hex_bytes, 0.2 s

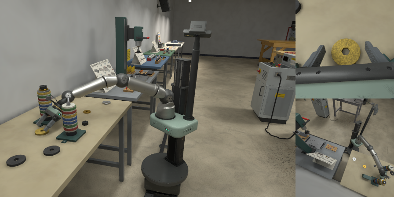R -591 562 1066, -52 63 -57, -74 0 67, 92. Base. Camera 601, 1 33 94, 100 -3 0

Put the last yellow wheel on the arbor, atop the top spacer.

78080188E800800800298800800800
